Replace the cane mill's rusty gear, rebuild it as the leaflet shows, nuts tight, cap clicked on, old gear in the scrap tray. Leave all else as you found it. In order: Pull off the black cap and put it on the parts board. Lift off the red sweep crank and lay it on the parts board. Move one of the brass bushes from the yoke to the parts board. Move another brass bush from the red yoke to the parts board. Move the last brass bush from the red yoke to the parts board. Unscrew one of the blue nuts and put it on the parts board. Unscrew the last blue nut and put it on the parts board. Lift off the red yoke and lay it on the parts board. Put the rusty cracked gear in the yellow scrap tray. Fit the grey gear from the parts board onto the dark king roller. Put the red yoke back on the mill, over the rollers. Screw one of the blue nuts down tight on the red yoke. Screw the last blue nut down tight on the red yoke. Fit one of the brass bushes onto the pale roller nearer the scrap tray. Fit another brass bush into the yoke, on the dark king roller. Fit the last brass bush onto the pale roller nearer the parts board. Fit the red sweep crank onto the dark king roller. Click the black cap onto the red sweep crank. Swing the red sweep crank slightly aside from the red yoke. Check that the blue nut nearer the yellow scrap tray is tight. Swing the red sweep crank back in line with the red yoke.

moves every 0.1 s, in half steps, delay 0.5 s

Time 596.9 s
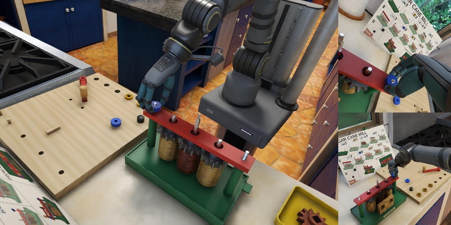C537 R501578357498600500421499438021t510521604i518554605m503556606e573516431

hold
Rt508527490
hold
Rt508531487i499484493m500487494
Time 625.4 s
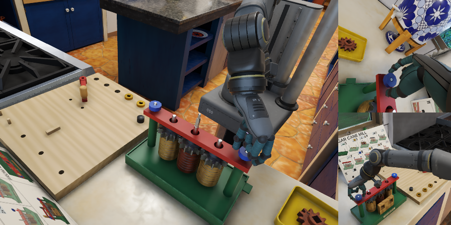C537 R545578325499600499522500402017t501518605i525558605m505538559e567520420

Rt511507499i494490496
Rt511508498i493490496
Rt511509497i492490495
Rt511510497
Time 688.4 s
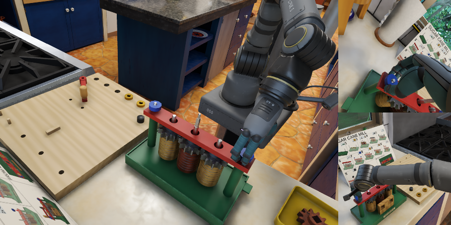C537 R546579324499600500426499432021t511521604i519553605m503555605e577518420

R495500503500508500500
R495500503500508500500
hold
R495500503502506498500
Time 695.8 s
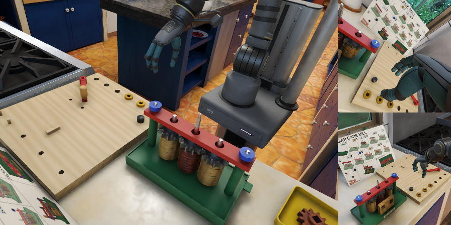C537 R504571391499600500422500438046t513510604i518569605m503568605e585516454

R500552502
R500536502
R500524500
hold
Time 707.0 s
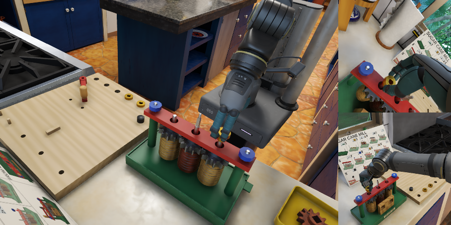C537 R535572332498600500442499419021t513520605i518553605m503554605e577516428

R500506502
R500506502
R500506500
R498506500
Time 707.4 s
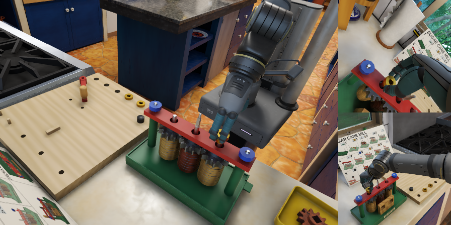C537 R535574333498600500442499419021t512520604i518553606m503554605e577516427

R498508500
R498508502
R498506502
R498506502
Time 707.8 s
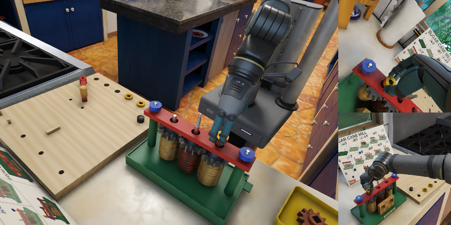C537 R535575333498600500442499419021t512520604i518553606m503554605e577516427

R498506500
R498508500
R498506500
R498506502
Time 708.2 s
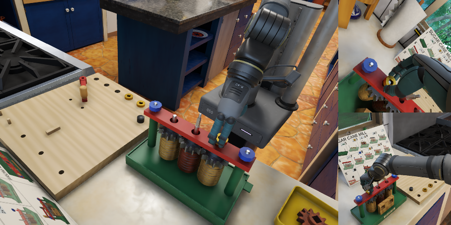C537 R535577333498600500442499419021t512520604i518553606m503554605e577516427

R498506502
R498508502
hold
hold
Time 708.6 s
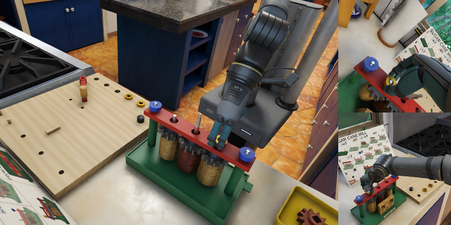C537 R535578333498600500442499419021t512520604i518553606m503554605e577516427

R498500500t501511498m500495498
hold
hold
R498500502
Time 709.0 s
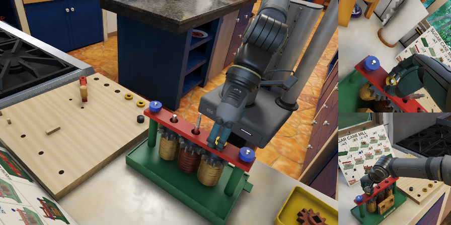C537 R535579333498600500442499419021t512520604i518553606m503554605e577516427

hold
hold
Rt500506499i500496499m501497499
Rt500501500i500499500m500499500
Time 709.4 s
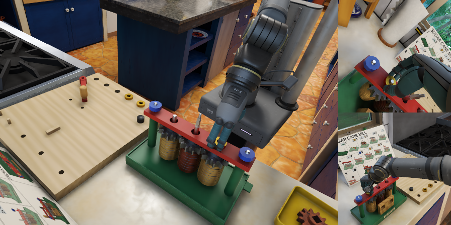C537 R535579332498600500442499419021t513520605i518553606m503553605e577516426

Rt500499500i500501500m500501500
Rt500499500i500502500m500502500
Rt500498500i500503500m500502500
Rt500498500i500503500m500503500
Rt500493500i500511500m500508500
Rt500491500i500513500m500512500
Rt500494500
Rt500498500
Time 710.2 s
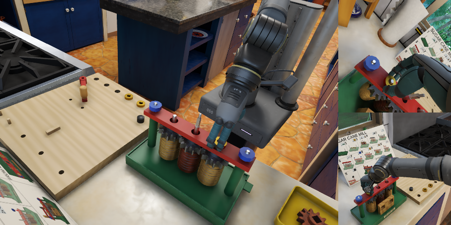C537 R535579333498600500442499419024t513518605i518554606m503555605e577516427

Ri500501500
hold
Rm501500500
hold
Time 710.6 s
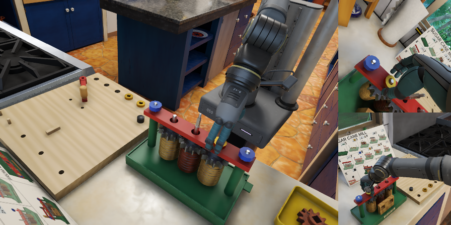C537 R535579333498600500442499419041t513511605i518565606m503565606e577516427

hold
R498494500
R498488500
R498474500
R498462502
R498446502
R497436506
R487428520
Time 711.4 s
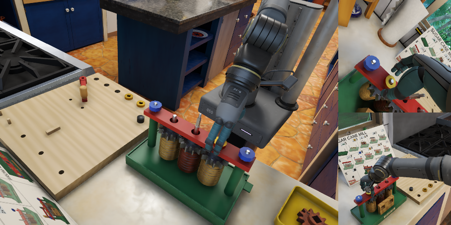C537 R535579333498600500442499419045t512510605i518568606m504568606e577516427

R472432540500502500500
R454454566500506500500
R441480584502512498500
R435500598502514498500
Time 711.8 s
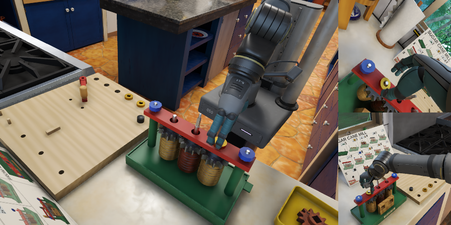C537 R535573333498600500442499419045t512510605i518568606m504568606e577516428

R433506599500514500500
R433508599500514500500
R433506599502516500500
R433506597502516500500
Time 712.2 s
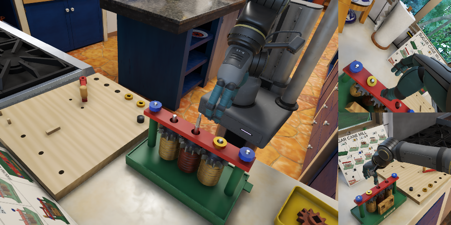C537 R531562338498600499441498419045t512511605i518568606m504568606e578515432

R435506600502514500500
R433508601500514500500
R433508601500514500500
R433508601500516500500
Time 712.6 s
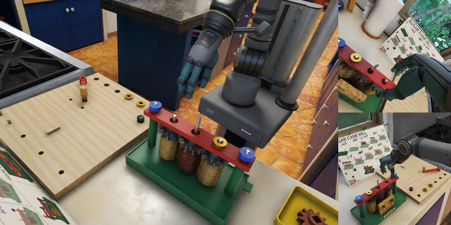C537 R520562356499600500434499425045t512511605i518568606m504568606e580515441

R433512599502516500500
R438528594502516500500
R441548586502514500500
R454574568500514500500
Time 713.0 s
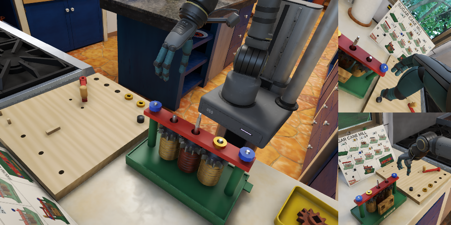C537 R508563373499600500428499431045t512511605i518568606m504568606e582515447

R465594547500514500500
R480606525500512500500
R492606511
R497596504
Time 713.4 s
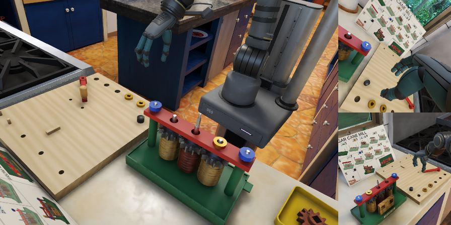C537 R497566391499600500421499438045t512511605i518568606m504568606e582515449

R500582502
R498566502
R498552500
R498538500
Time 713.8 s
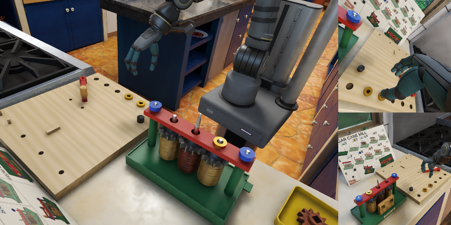C537 R490581401499600500417499445045t512511605i518568606m504568606e580515447

R500524500
R500512500
hold
hold
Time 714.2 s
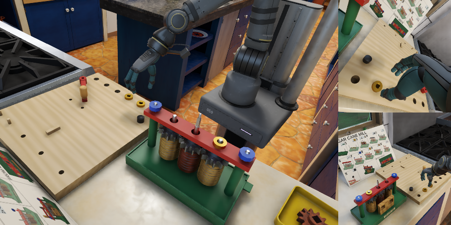C537 R490596401499600500416499446045t512511605i518568606m504568606e576515442

hold
R498502498t500502500i500498500m500498500
R498506498t500504499i500497499
R498512498t500502500i500498500
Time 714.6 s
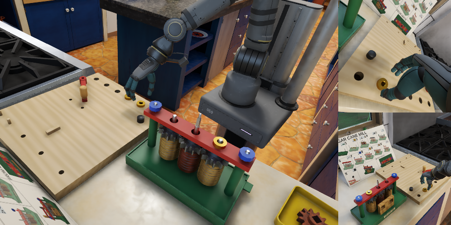C537 R490601401499600500416499446045t512511605i518568606m504568606e574515438

R498516500t500503500i500497500m500498500
R498520500t500499500i500501500m500499500
R498522500i500501500
R498522498t500499500i500501500
R498520498
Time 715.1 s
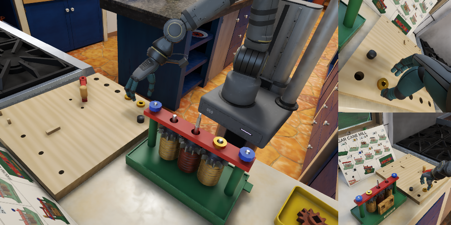C537 R490602401499600500416499446042t513512605i518566606m504567606e574515438

R498516498
R500510500
R500506500
hold
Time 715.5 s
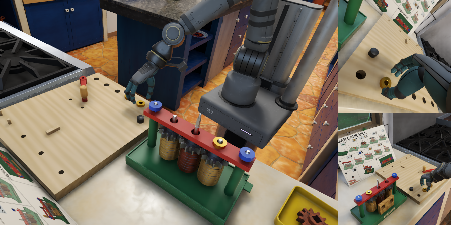C537 R490605401499600500416499446040t513513605i518565605m504565606e572515436

hold
hold
R498500502t500503500i500497500m500497500
R498502502t500505500i500494500m500494500
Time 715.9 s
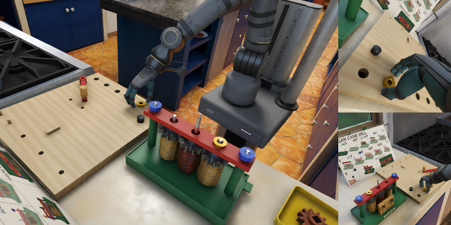C537 R490608401499600500416499446040t513513605i518565606m504565606e571516433

Rt500505500
Rt500505500i500494500m500494500
Rt500505500i500494500m500494500
Rt500505500i500494500m500494500
Rt500505500i500494500m500494500
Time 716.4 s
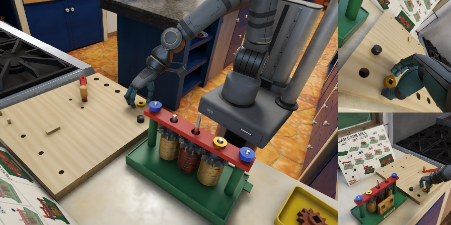C537 R490609401499600500416499446039t513513605i518565606m504565606e571516433

Rt500501500m500494500
Rt500505499i500497499m500499499
Rt501510497i499496498m500499498
Rt501515496i499494497m500498498
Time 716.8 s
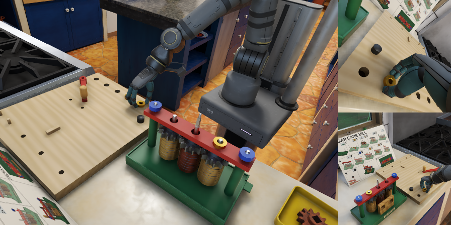C537 R490609401499600500416499446027t513518605i518557606m504557606e571516433

Rt501513497
Ri500492498m500496499
Rt500507499i500494499m500497499
hold
hold
